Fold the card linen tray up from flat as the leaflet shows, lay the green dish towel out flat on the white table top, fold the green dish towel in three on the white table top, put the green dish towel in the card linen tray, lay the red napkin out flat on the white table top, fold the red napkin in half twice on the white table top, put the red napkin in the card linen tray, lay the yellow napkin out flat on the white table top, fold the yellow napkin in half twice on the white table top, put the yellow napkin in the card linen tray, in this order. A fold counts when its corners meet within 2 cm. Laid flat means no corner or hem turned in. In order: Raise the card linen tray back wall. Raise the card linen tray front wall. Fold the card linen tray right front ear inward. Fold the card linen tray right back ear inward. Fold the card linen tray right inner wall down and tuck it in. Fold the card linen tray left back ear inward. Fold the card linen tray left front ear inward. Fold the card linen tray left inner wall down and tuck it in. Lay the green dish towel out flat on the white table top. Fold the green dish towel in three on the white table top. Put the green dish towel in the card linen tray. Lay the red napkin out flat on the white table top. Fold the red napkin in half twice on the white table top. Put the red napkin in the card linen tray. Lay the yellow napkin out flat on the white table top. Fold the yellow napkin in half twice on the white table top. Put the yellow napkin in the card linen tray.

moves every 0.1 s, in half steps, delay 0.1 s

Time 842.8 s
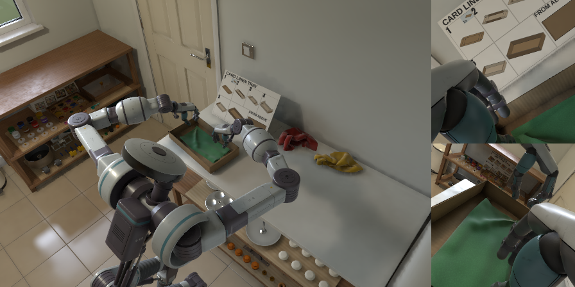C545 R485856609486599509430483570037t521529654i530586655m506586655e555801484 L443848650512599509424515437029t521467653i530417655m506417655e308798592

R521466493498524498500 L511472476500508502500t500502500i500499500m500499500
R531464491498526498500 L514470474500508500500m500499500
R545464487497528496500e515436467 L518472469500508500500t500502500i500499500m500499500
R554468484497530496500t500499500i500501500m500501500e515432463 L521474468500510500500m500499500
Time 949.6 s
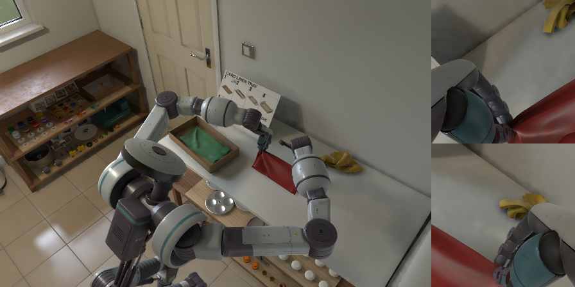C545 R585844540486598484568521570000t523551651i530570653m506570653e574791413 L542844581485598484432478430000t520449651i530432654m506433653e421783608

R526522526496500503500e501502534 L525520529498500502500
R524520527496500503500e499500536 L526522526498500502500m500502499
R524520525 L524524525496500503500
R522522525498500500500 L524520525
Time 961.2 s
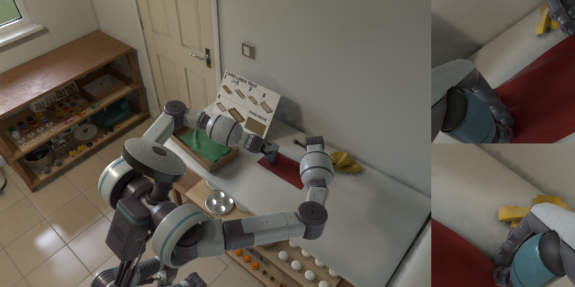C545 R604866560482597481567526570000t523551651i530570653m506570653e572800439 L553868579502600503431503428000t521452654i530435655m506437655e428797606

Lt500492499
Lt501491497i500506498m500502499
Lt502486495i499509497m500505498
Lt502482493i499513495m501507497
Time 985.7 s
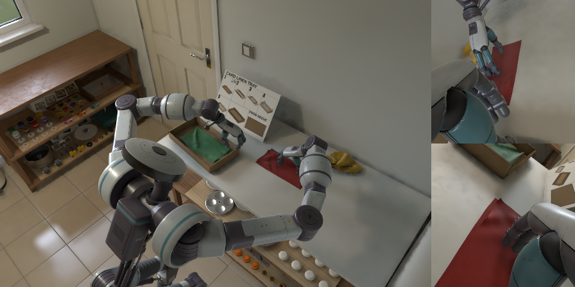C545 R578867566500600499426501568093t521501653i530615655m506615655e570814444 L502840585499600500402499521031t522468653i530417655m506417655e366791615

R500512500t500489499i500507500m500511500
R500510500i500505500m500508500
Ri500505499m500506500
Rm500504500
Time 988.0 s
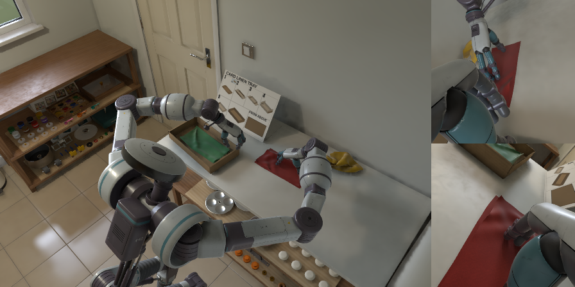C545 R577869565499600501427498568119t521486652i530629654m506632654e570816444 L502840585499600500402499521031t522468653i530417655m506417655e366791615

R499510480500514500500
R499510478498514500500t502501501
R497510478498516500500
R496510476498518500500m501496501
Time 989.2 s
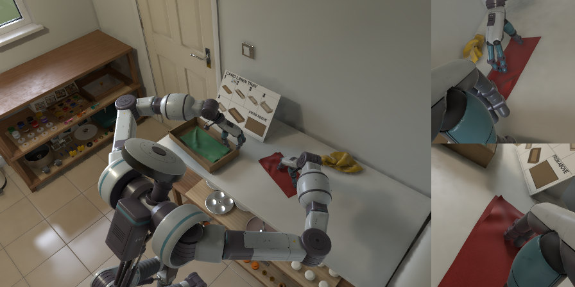C545 R573869551500600501459498591119t521486652i530629654m506629654e572815418 L502840585499600500402499521031t522468653i530417655m506417655e366791615

R484510472500520500500
R484510474498520502500
R484510476498520502500t502500500
R485510478500518500500m501498501
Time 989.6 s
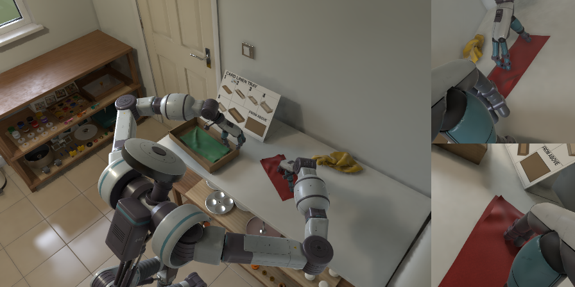C545 R570869546500600502473498596119t521486652i530629654m506630654e572814410 L502840585499600500402499521031t522468653i530417655m506417655e366791615

R485510480500516500500
R485510482498514502500
R487510484498514502500
R490510487498510500500
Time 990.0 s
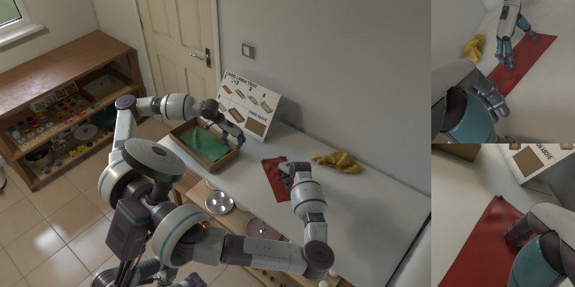C545 R567869543500600502483498599119t522486652i530629654m506631655e571813404 L502840585499600500402499521031t522468653i530417655m506417655e366791615

hold
R497510496t502501500m500497500
Rt502502500
hold
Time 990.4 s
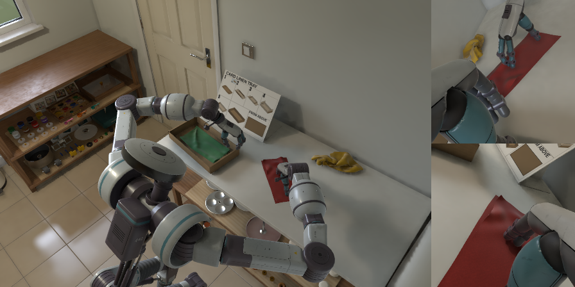C545 R566869542501600502486498599119t522486651i530629654m506630654e571813402 L502840585499600500402499521031t522468653i530417655m506417655e366791615

Rt502503501m500497501
Rt501503501
Rt501504501
Rt501504501m500497501
Rt501504501
Rt501504501
hold
hold
Rt500503500
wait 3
Rt500502501
Rt500503501
hold
hold
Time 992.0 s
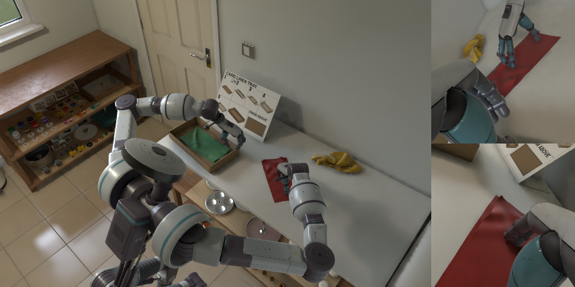C545 R566869542500600502486498599119t522490652i530629654m506630655e571813402 L502840585499600500402499521031t522468653i530417655m506417655e366791615

Rt499502500
hold
hold
hold
Rt500501500m500497500
hold
hold
hold
hold
hold
Rm500498501
hold
hold
hold
hold
Rm500498501
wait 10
Rm501499501
hold
hold
Rm500499500
hold
hold
hold
hold
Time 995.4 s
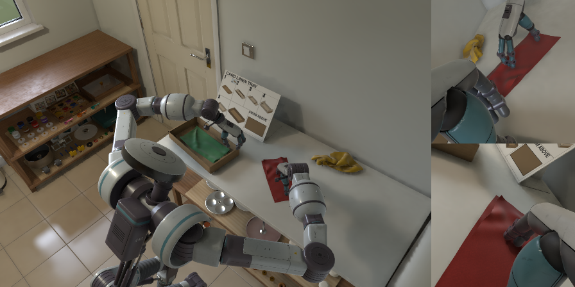C545 R566869542500600502486498599119t522490651i530629654m506630654e571813402 L502840585499600500402499521031t522468653i530417655m506417655e366791615

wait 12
R499510496498502502500
R495510491498508502500
R488510486498512500500
R483510482498514500500
R481510483498516500500
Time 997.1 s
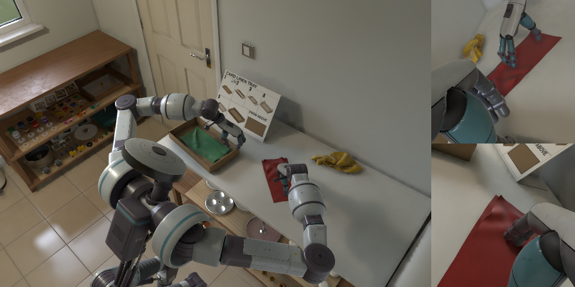C545 R564869541500600502491498600119t521491651i530629654m506632654e571813400 L502840585499600500402499521031t522468653i530417655m506417655e366791615

R481510483498516500500
R479510481498516500500
R479510479498518502500t502501501m500497501
R475510480500520502500m500496501
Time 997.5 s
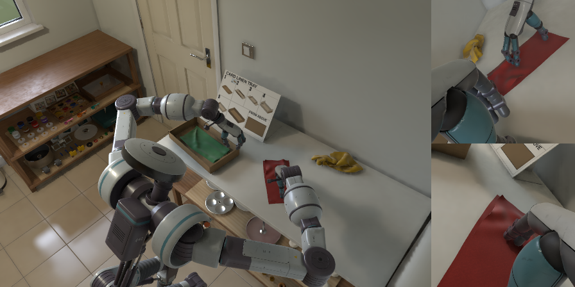C545 R561869537501600502502498600119t521491651i530629654m506632654e570812397 L502840585499600500402499521031t522468653i530417655m506417655e366791615

R473510480500522500500t503500500
R468510479498524500500m500496501
R468510479498524502500t504500500
R466510479500524502500m501496501
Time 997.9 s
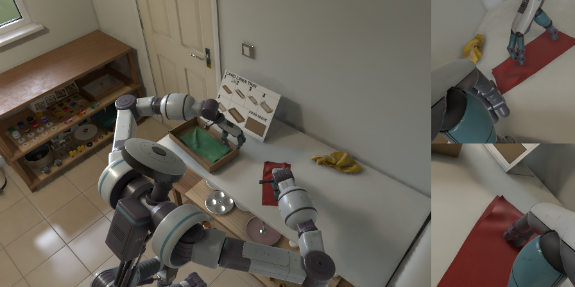C545 R555869533501600502517498599119t521491651i530629654m505631654e570813393 L502840585499600500402499521031t522468653i530417655m506417655e366791615

R464510479498526500500
R463510481498526500500
R463510483498526500500
R463510483498524500500
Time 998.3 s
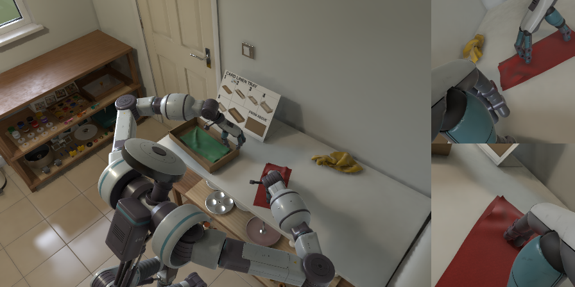C545 R548869530501600502534498594119t522490651i530629654m506631655e569814392 L502840585499600500402499521031t522468653i530417655m506417655e366791615

R463510485498524500500
R464510487498524502500
R466508489498522502500m500496500
R468508491498520500500
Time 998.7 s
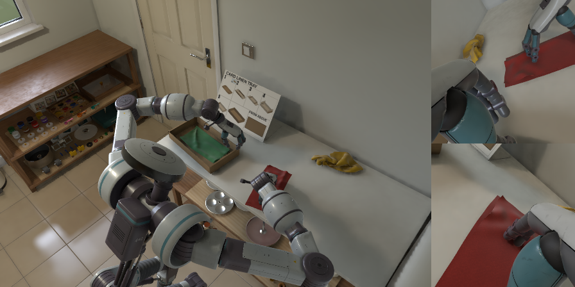C545 R541869527501600502549498587119t522491651i530629654m506631655e569817394 L502840585499600500402499521031t522468653i530417655m506417655e366791615

R471510492498518500500
R471508492500518500500
R473508494500518500500m500498501
R475508496498516500500
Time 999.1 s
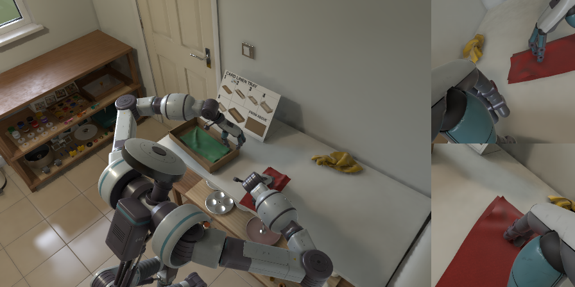C545 R535869525501600501560498580118t522491651i530629654m506629654e569819398 L502840585499600500402499521031t522468653i530417655m506417655e366791615

R477508497498514500500m500499501
R479508497500512500500
R486508498500508502500
hold
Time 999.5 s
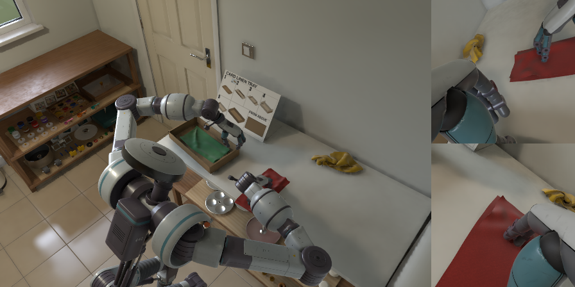C545 R531869525502600501568498573119t522491651i530629654m506630655e570822403 L502840585499600500402499521031t522468653i530417655m506417655e366791615

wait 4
R500508498t501501500
hold
hold
Rm501497500
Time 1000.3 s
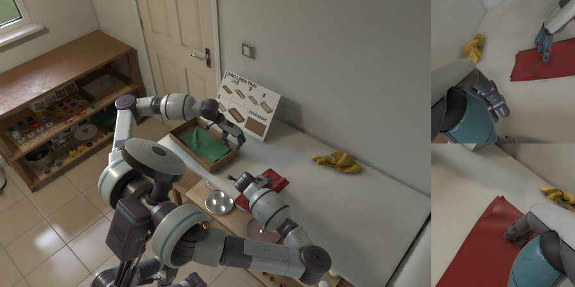C545 R530869524502600502569498572119t523491651i530629654m506631655e570822404 L502840585499600500402499521031t522468653i530417655m506417655e366791615

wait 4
Rt500501501m500498501
hold
Rt500501500
hold
hold
Rm500498500
hold
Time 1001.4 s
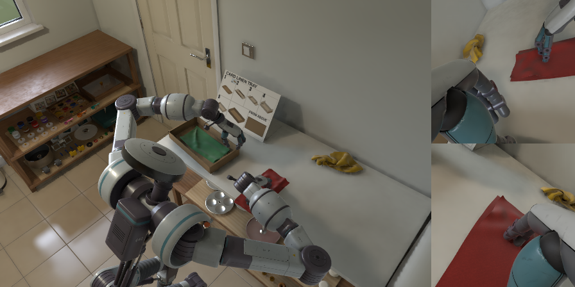C545 R530869524501600501569498572119t522491651i530629654m506630654e570822404 L502840585499600500402499521031t522468653i530417655m506417655e366791615

hold
Rm499498501
Rt500501500
hold
hold
hold
hold
Rt500501501
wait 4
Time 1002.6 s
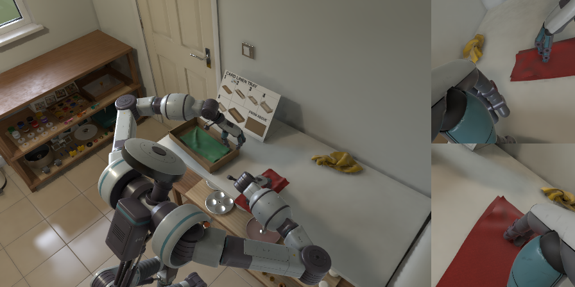C545 R530869524501600502569498572118t522491652i530629654m506630655e570822404 L502840585499600500402499521031t522468653i530417655m506417655e366791615

Rm500498501
hold
hold
hold
Rm500499500
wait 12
Rm501498500
hold
hold
hold
hold
Rm500499501
hold
hold
hold
hold
hold
Rm499498501
Rt501500500
hold
hold
hold
Rm500499500
hold
hold
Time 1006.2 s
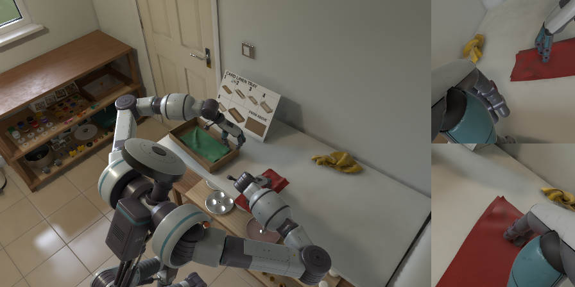C545 R530869524501600501569498572118t522491652i530629654m506630655e570822404 L502840585499600500402499521031t522468653i530417655m506417655e366791615

R497508496
R495508495
R493508493
R493506491
R495506491
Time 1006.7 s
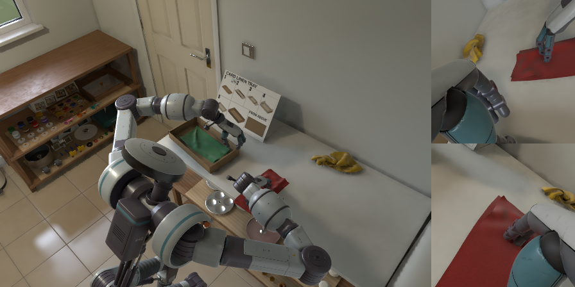C545 R529869524501600501569498572118t523491652i530629654m506631654e570822404 L502840585499600500402499521031t522468653i530417655m506417655e366791615

R495508493
R497508494
R497508496m500497501
hold
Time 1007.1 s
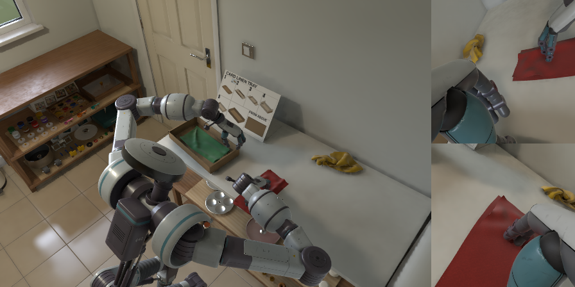C545 R528869523501600501569498572118t523492652i530629654m506631654e570822403 L502840585499600500402499521031t522468653i530417655m506417655e366791615

hold
hold
hold
Rm501496500
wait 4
Rm500498501
hold
R500506498 L502502498500498498500
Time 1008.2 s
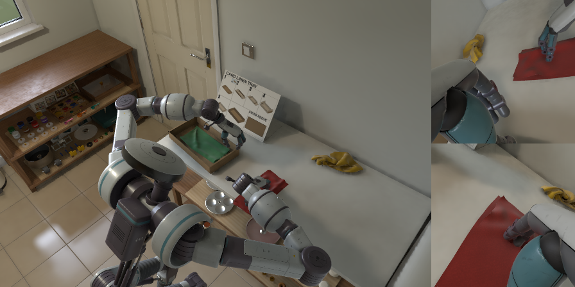C545 R528869523501600501569498572117t523492652i530629654m506629654e570822403 L502840585499600500402499521031t522468653i530417655m506417655e366791615

R500500498m499499501 L504506489498494498500
R498492498 L507510479497488496500m500499500
R500484498t500499500 L510510472497486496500
R502480498t499500502i500497501m500497500 L511510468497484496500t500501500i500499500
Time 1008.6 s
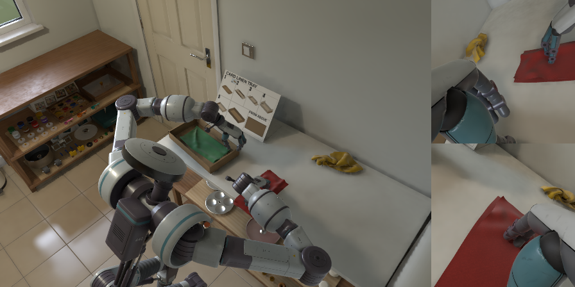C545 R528868522501600501569499572117t523491652i530629654m505629655e570822403 L503841582501600499401501515031t522468653i530417655m506416655e366791615

R508480499502498500500t498498501m500498499 L513512464497482496500
R512482498504494499500t499503501i500498500m500500499 L514514459495480495500m500499500
R518482497506492499500i500497500m500498499 L515514455495480493500i500499500e514502502
R519482495506490499500t500505500i500496500m500495500e496482460 L517516453495478493500t500501500i500499500m500499500
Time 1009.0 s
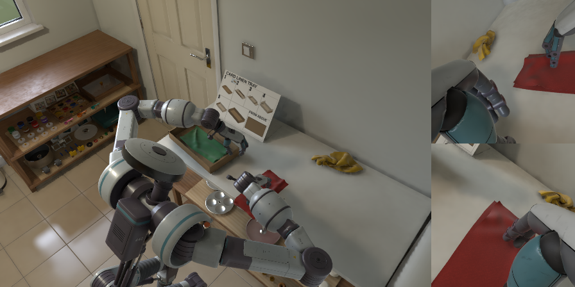C545 R530864522501600503567497574114t522492653i530626655m505627654e570820401 L506844575504600496400504502033t522469653i530416655m506415655e369793615

R521484493508490499500t499505500i500494500e493478455 L518518449497478494500
R523484492508488501500t499507500i500493500m500494500 L518516447497476494500t500502500i500499500m500499500
R523488490508488501500i500492500m500492500 L520522444497476492500
R527486490510488500500t500506500m500490500 L522522444497476490500i500498500m500499500
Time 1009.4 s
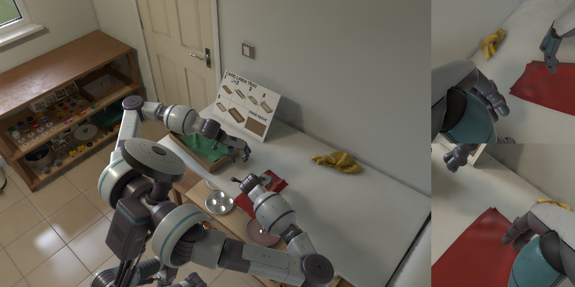C545 R534861521501600508561493579100t521499653i530618655m505620654e569816393 L510847564509599494401508485035t521470653i530415655m506414655e374793616

R527488490512488500500t500507500i500493500m500489500 L520524444498478490500m500499500
R528490488512488502500t500506500i500494500m500489500 L518522447498478490500t500501500m500499500
R526492486512488502500t500508500i500492500m500489500 L519518451499480492500m500499500
R526494486512488502500t500509500i500491500m500495500 L519516453499482492500m500499500
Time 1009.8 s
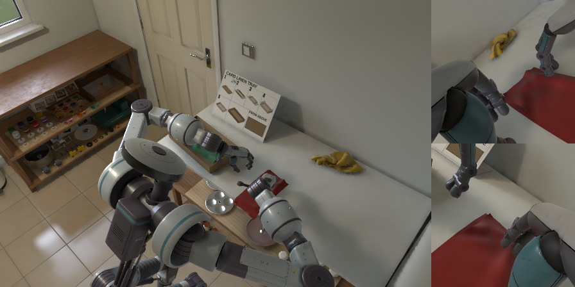C545 R540858519500599515554487583081t521506653i530610655m506607654e566814381 L514851553517598494406515469037t521471653i530413655m506413655e384800616

R522496487510490500500t500511500i500489500m500495500 L518516457499482492500t500501500
R521496489508492501500t500510500i500489500m500495500 L516516461501484494500i500499500m500499500e554522494
R517498491508492501500t500509500i500495500 L515514465501486494500e551518492
R517500491508492501500t500502500i500495500m500495500 L514512470499488494500e545516491
